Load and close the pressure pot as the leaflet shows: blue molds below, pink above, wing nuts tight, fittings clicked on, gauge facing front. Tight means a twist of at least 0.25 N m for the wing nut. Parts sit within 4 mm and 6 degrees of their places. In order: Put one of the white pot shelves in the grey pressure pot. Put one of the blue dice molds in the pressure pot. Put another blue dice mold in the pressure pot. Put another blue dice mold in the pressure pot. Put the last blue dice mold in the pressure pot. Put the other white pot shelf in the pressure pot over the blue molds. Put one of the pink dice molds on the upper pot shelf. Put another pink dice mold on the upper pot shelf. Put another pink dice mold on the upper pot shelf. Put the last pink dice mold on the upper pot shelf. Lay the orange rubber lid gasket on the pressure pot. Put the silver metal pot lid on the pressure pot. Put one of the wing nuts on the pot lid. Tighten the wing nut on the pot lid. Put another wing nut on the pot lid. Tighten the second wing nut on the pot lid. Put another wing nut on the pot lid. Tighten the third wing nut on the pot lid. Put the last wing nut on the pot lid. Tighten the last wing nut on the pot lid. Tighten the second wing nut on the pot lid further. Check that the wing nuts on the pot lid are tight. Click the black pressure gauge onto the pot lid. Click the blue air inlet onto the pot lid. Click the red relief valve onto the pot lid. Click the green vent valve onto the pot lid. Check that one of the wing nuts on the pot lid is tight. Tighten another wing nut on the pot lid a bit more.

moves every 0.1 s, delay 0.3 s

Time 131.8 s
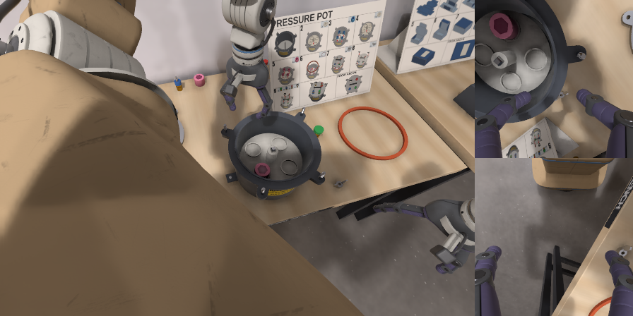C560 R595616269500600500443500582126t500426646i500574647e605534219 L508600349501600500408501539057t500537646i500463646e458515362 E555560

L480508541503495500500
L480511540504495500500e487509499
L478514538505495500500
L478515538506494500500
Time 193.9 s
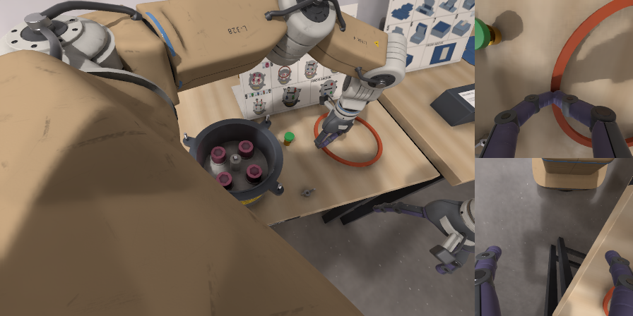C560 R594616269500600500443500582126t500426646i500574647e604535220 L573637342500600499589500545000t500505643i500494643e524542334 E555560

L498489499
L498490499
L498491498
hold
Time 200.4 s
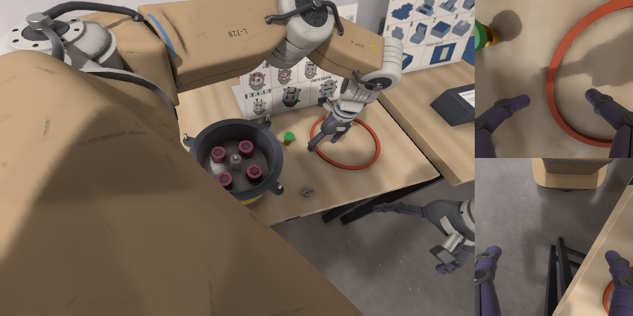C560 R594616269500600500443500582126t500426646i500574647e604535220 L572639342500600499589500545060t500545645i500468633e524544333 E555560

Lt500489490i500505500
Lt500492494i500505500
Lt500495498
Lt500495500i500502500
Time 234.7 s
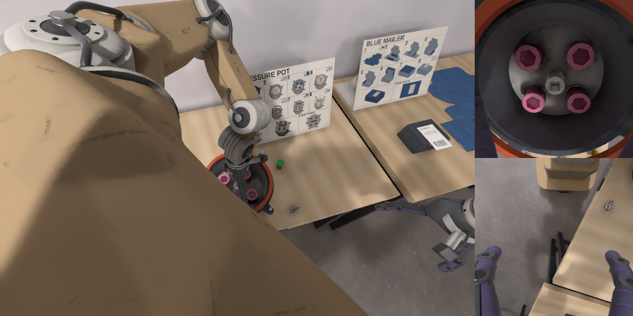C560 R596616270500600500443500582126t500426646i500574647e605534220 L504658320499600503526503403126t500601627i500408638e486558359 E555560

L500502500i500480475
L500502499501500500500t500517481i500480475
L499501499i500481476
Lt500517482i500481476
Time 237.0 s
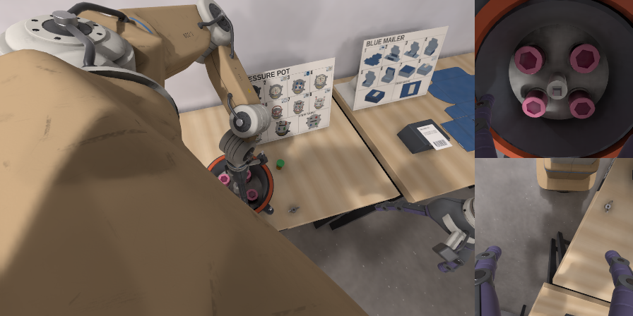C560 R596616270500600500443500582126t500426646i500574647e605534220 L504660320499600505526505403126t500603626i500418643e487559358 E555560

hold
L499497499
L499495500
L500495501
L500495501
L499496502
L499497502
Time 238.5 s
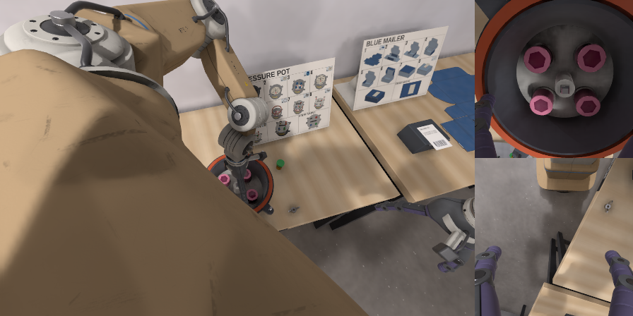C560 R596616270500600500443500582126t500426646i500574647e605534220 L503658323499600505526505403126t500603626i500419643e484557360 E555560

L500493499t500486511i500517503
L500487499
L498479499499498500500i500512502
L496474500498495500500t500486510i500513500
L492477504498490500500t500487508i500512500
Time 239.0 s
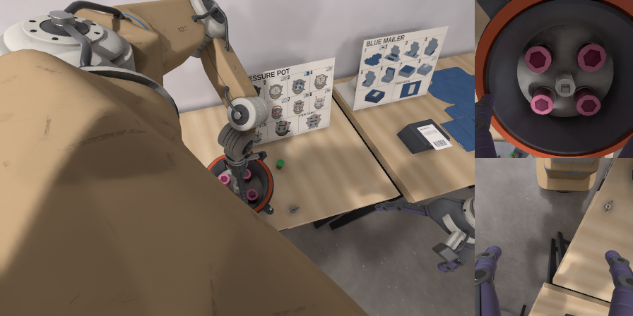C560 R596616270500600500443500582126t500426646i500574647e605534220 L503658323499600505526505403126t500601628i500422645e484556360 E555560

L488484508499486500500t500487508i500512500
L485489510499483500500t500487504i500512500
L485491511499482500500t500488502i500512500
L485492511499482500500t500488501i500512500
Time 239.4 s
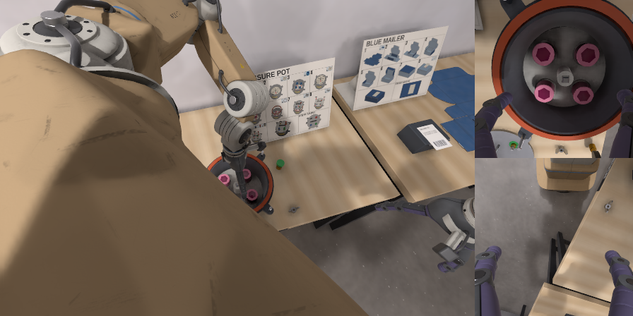C560 R596616270500600500443500582126t500426646i500574647e605534220 L501648325499600502536502407119t500580643i500444647e477549363 E555560

L484493511500482500500t500489500i500512500e473490502
L484495510500482500500t500489500i500512500e474493500
L484496510500481500500t500489500i500512500e473494499
L483498509500482500500t500489500i500505500e471498498
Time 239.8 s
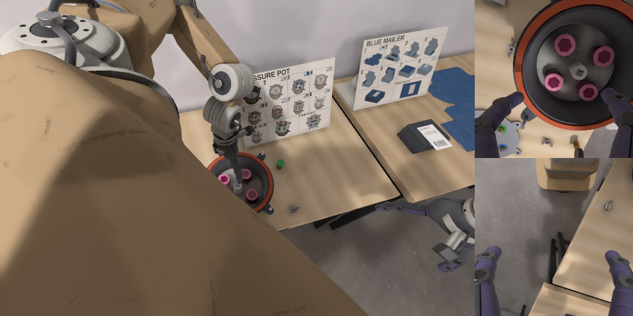C560 R596616270500600500443500582126t500426646i500574647e605534220 L494645330500600500559500420091t500564646i500457647e464545365 E555560

L482498508500482500500t500488500i500505500e470501495
L481500508500482500500t500489500
L481500508501482500500t500489500
L480501507501482500500t500489500
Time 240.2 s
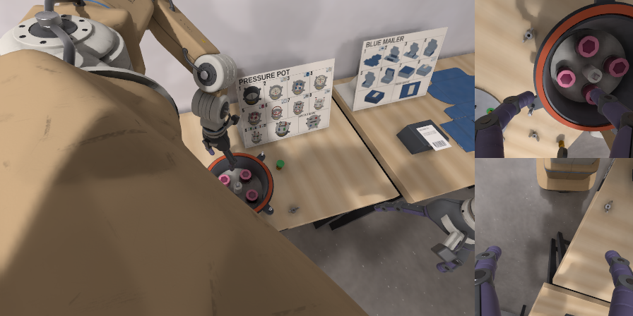C560 R596617270500600500443500582126t500426646i500574647e605534220 L488644335500600500577500437067t500552646i500468647e455545364 E555560

L480502507500482500500t500488500
L480502508500482500500t500493498i500512497
L481501508500483500500t500496500i500501500
L481501508500482500500t500498500i500498500
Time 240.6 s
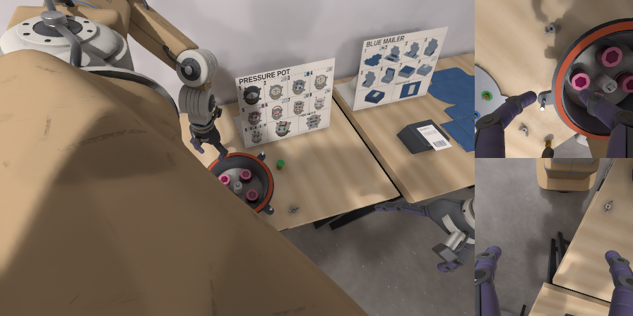C560 R596616270500600500443500582126t500426646i500574647e605534220 L479645339500600500593500463049t500536646i500471647e439543360 E555560

L481501508501482500500
L481501508501482500500
L480502509500482500500
L481502509500481499500
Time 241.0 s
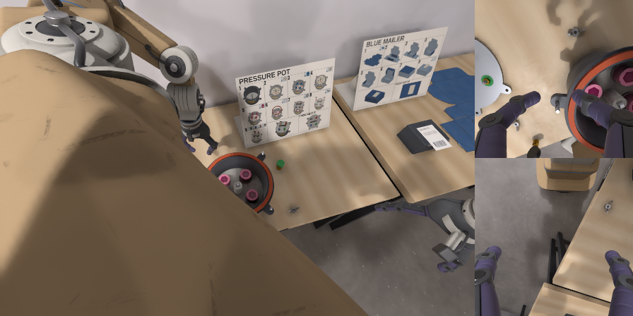C560 R596616270500600500443500582126t500426646i500574647e605534220 L472646343500600500599500486040t500530646i500474646e432542357 E555560

L481502508500482500500
L480502508500482500500
L481501508501482500500
L482501507501482500500e487499490
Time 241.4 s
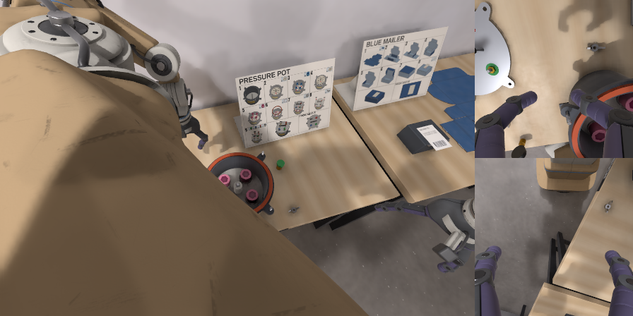C560 R596616270500600500443500582126t500426646i500574647e605534220 L463648347500600500599500517042t500529646i500471646e423539351 E555560

L481501507500482500500
L481502507500482500500
L481502506500482500500
L480503504501481500500
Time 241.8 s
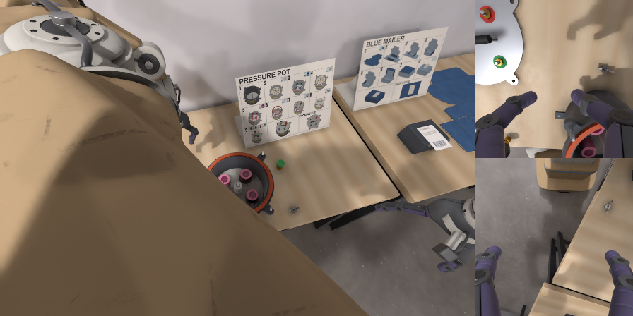C560 R596616270500600500443500582126t500426646i500574647e605534220 L455648351500600500590500543042t500529646i500471646e417537347 E555560

L479505502501482500500
L479507500500482500500
L478508499500481500500e500496500
L478508498501482500500e502495502
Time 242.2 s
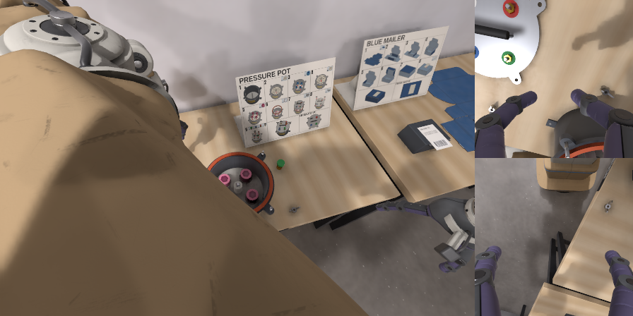C560 R596615270500600500443500582126t500426646i500574647e605534220 L447650354500600500577500564042t500529646i500471646e414536344 E555560

L478508496501482500500e503495502
L479508495500482499500e503497502
L479508496500482499500e504499503
L478508496501482500500e506501505
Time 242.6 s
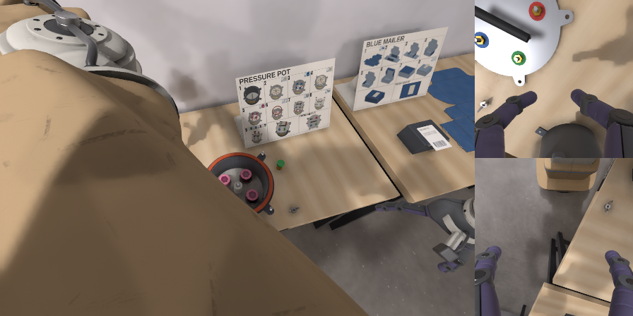C560 R596616270500600500443500582126t500426646i500574647e605534220 L438655354500600500557500582042t500529646i500471646e414535344 E555560

L478509496501482500500e507502507
L479508497500482500500e508504508
L479508497500482500500e508506508
L479508496500482500500e508507507
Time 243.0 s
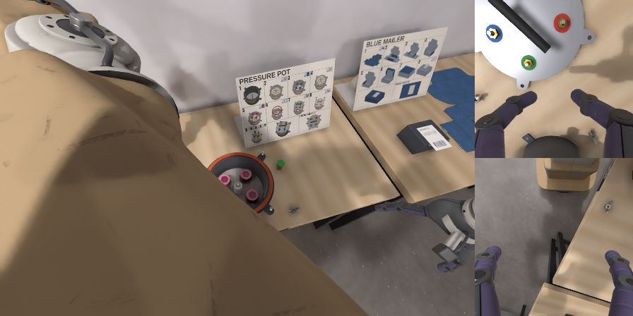C560 R596616270500600500443500582126t500426646i500574647e605534220 L429659353500600501532499595042t500529646i500471646e415535345 E555560

L479507496501482500500e508509507
L478507496501482500500
L478508496500483500500
L479508496500483500500
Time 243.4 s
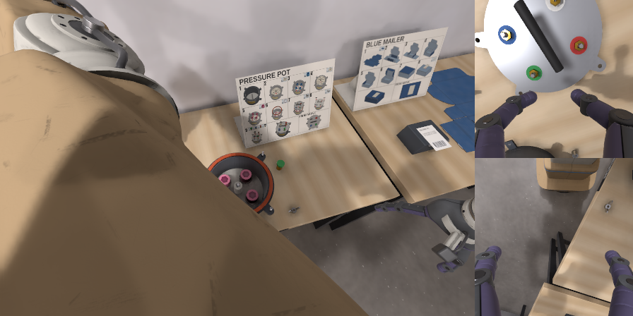C560 R596617270500600500443500582126t500426646i500574647e605534220 L419664352500600500502500600042t500529646i500471646e419538349 E555560

L480507496500484500500
L483506496501486500500e506514502
L487504496501488500500e501512499
L490502497501491500500e500508498
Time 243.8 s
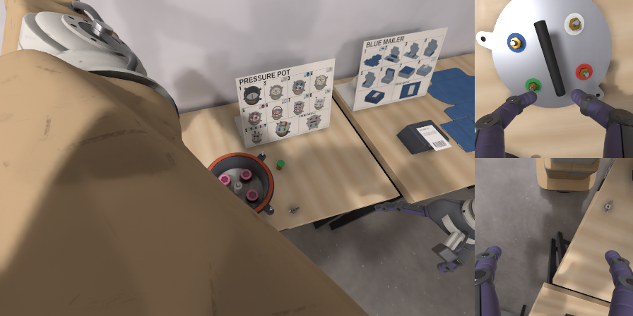C560 R596617270500600500443500582126t500426646i500574647e606535220 L409668351500600501476500597042t500529646i500471646e424544351 E555560

L493501497500495500500
L496501497500497500500
hold
hold
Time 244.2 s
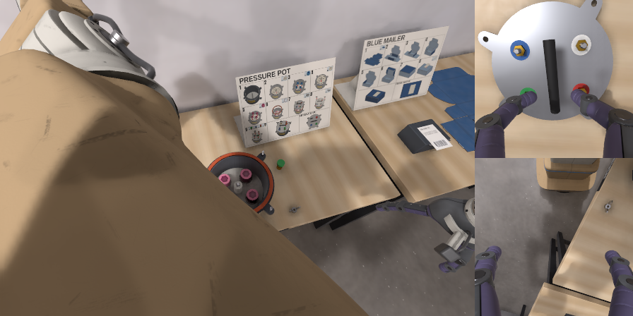C560 R596616269500600500443500582126t500426646i500574647e606534220 L405669350500600501462499592042t500529646i500471646e424547351 E555560

hold
L500503498
L501508498
L500513497
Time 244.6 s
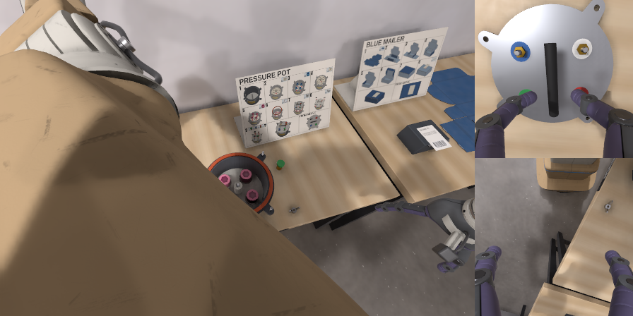C560 R596617270500600500443500582126t500426646i500574647e606534220 L404671350500600501459499591042t500529646i500471646e424548351 E555560

L500515497e502518496
L500515498500500500500e500517495
L499514498
L500513498
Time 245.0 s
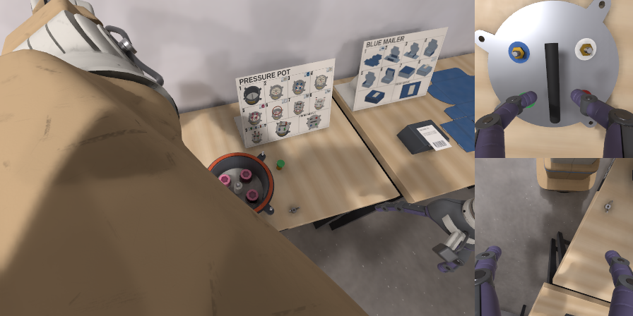C560 R596617270500600500443500582126t500426646i500574647e605535220 L404676349501600501459500591042t500529646i500471646e425555350 E555560

L500511499
L500509499
L500508499
hold
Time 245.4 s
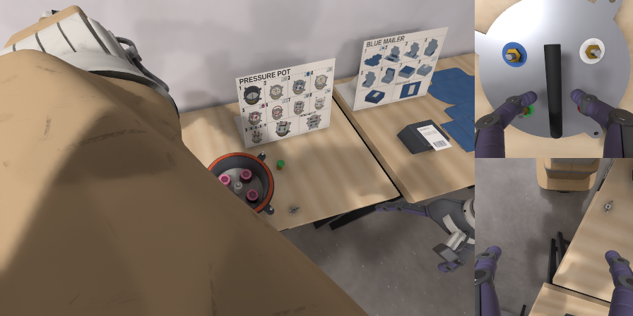C560 R596616270500600500443500582126t500426646i500574647e606534220 L404682349501600500459500591042t500529646i500471646e426561348 E555560

hold
hold
Lt500495500i500504500
L500499498
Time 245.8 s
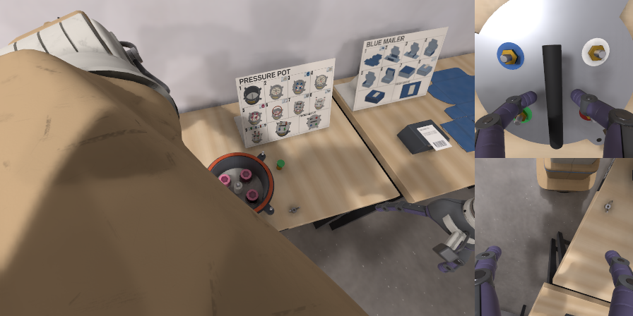C560 R596616270500600500443500582126t500426646i500574647e606534220 L404685349501600501459500591042t500529646i500471646e427563348 E555560

Lt500495500
Lt500495500i500504500
L500498499t500495500i500504500
Lt500495500
Lt500495500i500504500
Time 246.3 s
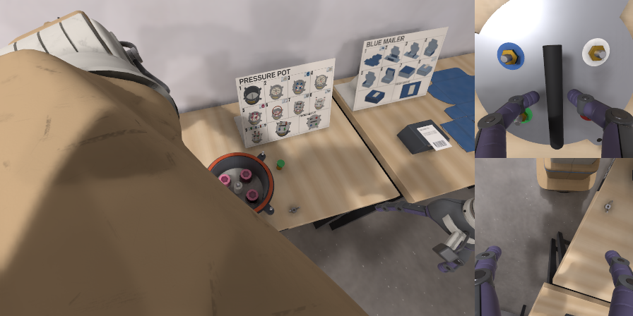C560 R596616270500600500443500582126t500426646i500574647e606534220 L404685349500600501459500591033t500524646i500475646e427564347 E555560

Lt500495500i500504500
Lt500495500
Lt500495500i500504500
Lt500495500i500504500
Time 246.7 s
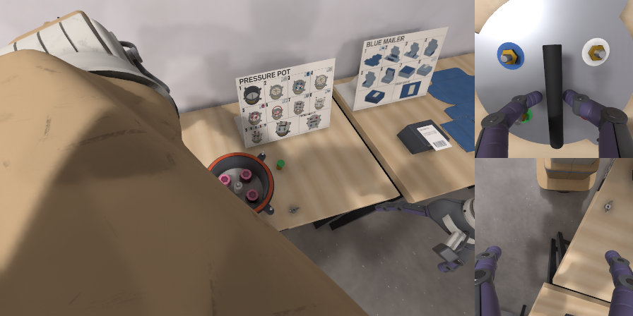C560 R596616270500600500443500582126t500426646i500574647e606534220 L404685349500600501459500591023t500518646i500478646e427563348 E555560

Lt500495500
Lt500498500i500504500
Lt500501500i500504501
hold
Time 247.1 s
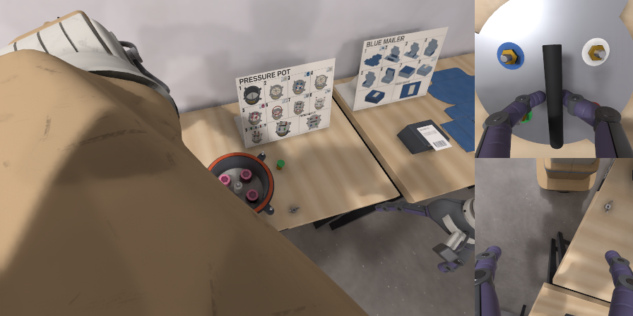C560 R596616270500600500443500582126t500426646i500574647e606534220 L404685349500600501459500591012t500512646i500484646e427563348 E555560

Li500504500
Li500506500
Li500506500
Li500505500
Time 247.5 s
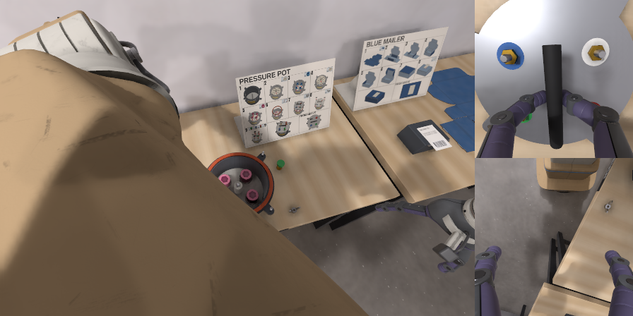C560 R596616269500600500443500582126t500426646i500574647e606534220 L404685349500600501459500591009t500512646i500487647e427563348 E555560

Lt500495499i500505498
Lt500485494i500518490
Lt500475486i500533477
Lt500469480i500540468
